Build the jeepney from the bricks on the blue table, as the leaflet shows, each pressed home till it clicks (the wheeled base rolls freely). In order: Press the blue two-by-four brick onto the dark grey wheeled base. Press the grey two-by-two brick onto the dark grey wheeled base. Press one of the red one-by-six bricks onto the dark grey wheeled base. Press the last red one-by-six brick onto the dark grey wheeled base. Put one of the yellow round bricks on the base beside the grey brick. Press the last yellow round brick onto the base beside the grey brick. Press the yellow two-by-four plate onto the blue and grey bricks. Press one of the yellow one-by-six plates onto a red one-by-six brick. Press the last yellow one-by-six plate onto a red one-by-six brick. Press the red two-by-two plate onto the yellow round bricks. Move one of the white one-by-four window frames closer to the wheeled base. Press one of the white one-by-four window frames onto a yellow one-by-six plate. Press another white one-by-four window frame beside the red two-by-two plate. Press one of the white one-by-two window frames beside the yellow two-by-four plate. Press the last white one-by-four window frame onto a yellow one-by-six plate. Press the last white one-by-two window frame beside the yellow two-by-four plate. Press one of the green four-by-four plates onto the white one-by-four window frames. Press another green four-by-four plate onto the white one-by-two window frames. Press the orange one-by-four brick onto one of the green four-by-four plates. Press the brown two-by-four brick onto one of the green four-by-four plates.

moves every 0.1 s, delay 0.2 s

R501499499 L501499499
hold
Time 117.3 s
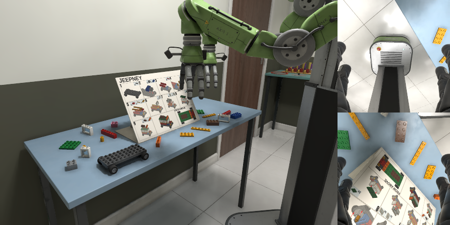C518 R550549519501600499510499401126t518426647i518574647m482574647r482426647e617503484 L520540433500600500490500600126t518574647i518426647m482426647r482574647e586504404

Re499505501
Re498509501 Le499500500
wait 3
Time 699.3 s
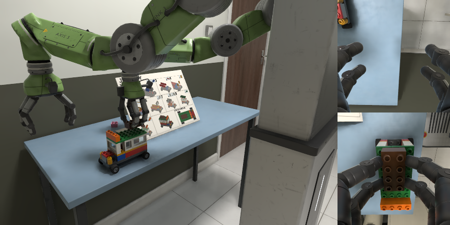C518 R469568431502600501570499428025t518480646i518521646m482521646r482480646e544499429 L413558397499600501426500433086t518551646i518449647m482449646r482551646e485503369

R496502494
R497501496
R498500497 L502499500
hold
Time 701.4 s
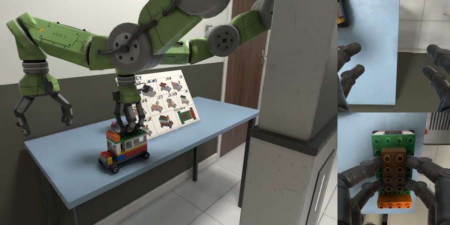C518 R467571428502600501570500428025t518480646i518521646m482521646r482480646e543499429 L412558397499600501426500433089t518553646i518447647m482447647r482553646e484503369

hold
hold
R501500500
hold
hold
R501500500
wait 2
R501499500
hold
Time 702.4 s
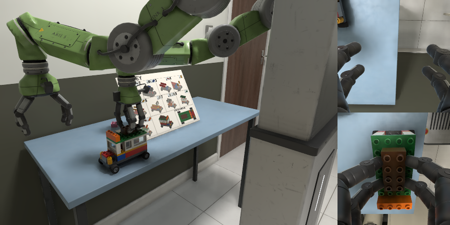C518 R466571428502600501570500428025t518480646i518521646m482521646r482480646e543499429 L412558397499600501426500433089t518553646i518447647m482447647r482553646e484503369

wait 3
R501500500
R501500500500501500500
R502500500
R502500500
R501501500
R501501500
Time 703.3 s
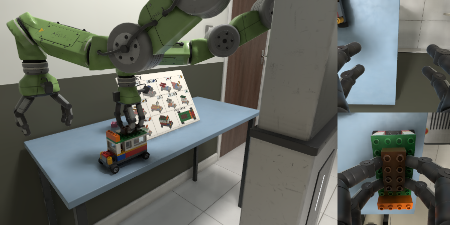C518 R467572428502600501569500428025t518480646i518521646m482521646r482480646e543499429 L412558397499600501426500433089t518553646i518447647m482447647r482553646e484503369

hold
R502501500
hold
hold
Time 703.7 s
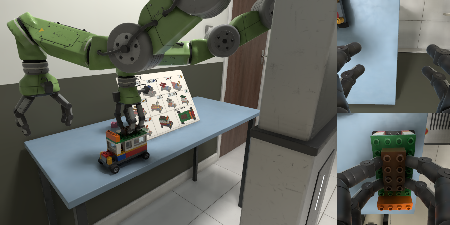C518 R466572428502600501569500428025t518480646i518521646m482521646r482480646e542500429 L412558397499600501426500433089t518553646i518447647m482447647r482553646e484503369

R501502500
hold
hold
L501499500
hold
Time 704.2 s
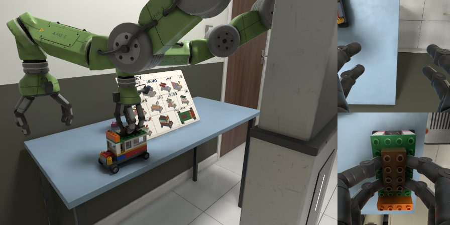C518 R466572428502600501569500428025t518480646i518521646m482521646r482480646e542500429 L412558397499600501426500433089t518553646i518447647m482447647r482553646e484503369

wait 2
R502502501
R503503501
R503505500
R503506500
R504507500
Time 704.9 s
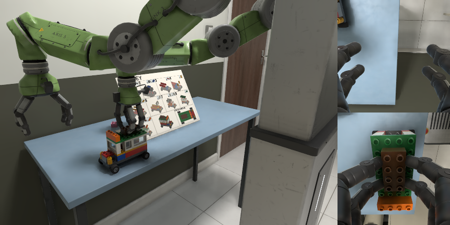C518 R466572428501600501569500428025t518480646i518521646m482521646r482480646e543500429 L412557397499600501426500433089t518553646i518447647m482447647r482553646e484503369

R504508500
R505510500
R505511501
R506512501
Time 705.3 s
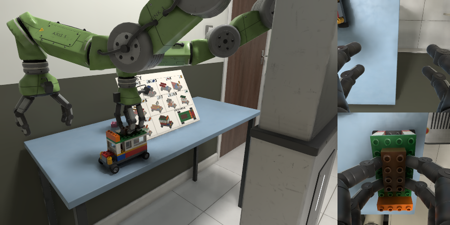C518 R466573428501600501569500428025t518480646i518521645m482521645r482480645e543500429 L412557397499600501426500433089t518553646i518447647m482447647r482553646e484503369

R505511500
R506512500
hold
R506513500
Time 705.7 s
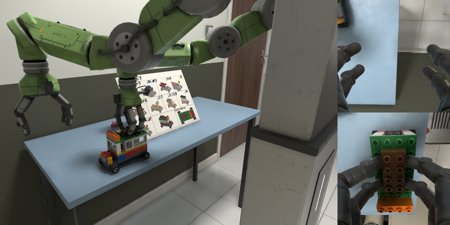C518 R467573428500600501569501428025t518480646i518521645m482521645r482480645e543500429 L412557396499600501426500433089t518553646i518447647m482447647r482553646e484503369

hold
hold
hold
R506512501
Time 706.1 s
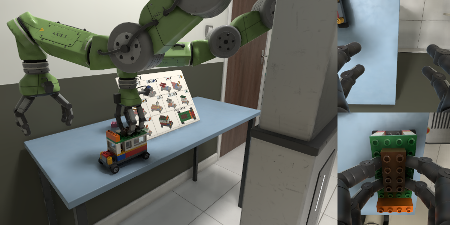C518 R467573428500600501569501428025t518480646i518521645m482521645r482480645e543500429 L412557396499600501426500433089t518553646i518447647m482447647r482553646e484503369

R505511501
R505510501
R504508500
R503505500
R502503500
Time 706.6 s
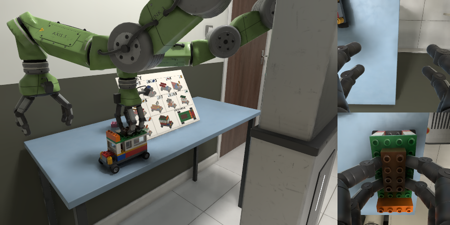C518 R467573428501600501569500428025t518480646i518521645m482521645r482480645e543500429 L412557396499600501426500433089t518553646i518447647m482447647r482553646e484503369

R501502500
R501500500
R501499500
R501499500
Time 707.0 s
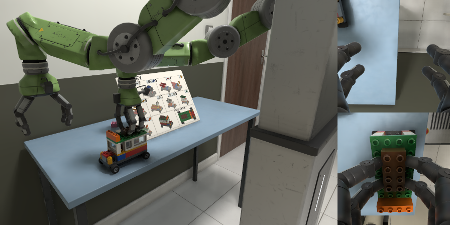C518 R466573428502600501569500428025t518480646i518521645m482521645r482480645e542500429 L412558397499600501426500433089t518553646i518447647m482447647r482553646e484503369

R501498500
hold
R501498500
hold
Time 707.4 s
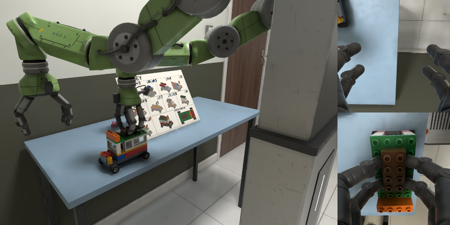C518 R466573428502600501569500428025t518480646i518521645m482521646r482480646e543500429 L412558397499600501426500433089t518553646i518447647m482447647r482553646e484503369

hold
hold
hold
hold
R501500500
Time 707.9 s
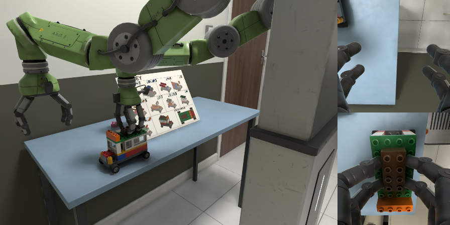C518 R466573428502600501569500428025t518480646i518521645m482521646r482480646e542500429 L412557397499600501426500433089t518553646i518447647m482447647r482553646e484503369

hold
R502500500
R502500500t500517493i500476490m500475490r500524490
Rt500506498i500491497m500491497r500509497
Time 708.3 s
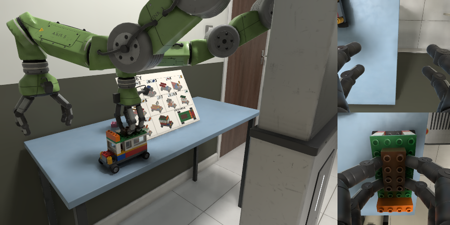C518 R466573428502600501569500428025t518480646i518521645m482521646r482480646e542500429 L412557397499600501426500433089t518553646i518447647m482447647r482553646e484503369

R501500500t500499500i500501500m500501500r500499500
Rt500499500i500501500m500501500r500499500
Rt500498500i500501500m500501500r500499500
Rt500498500i500501500m500501500r500498500
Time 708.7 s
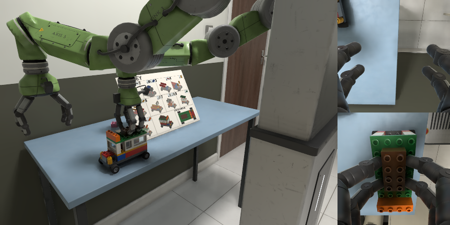C518 R466573428502600501569500428029t518478646i518523646m482523646r482478646e542500429 L412557397499600501426500433089t518553646i518447647m482447647r482553646e484503369

Rt500494500i500505500m500505500r500494500
Rt500489500i500513500m500513500r500487500
Rt500486500i500515500m500519500r500483500
Ri500511500m500519500r500483500
Rm500509500r500492500
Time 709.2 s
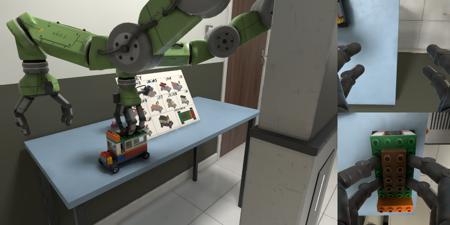C518 R466573428502600501569500428045t518470646i518531646m482530646r482470646e542500429 L412558397499600501426500433089t518553646i518447647m482447647r482553646e484503369

Rm500501500r500498500
Ri500501501m500496501r500502501
hold
hold
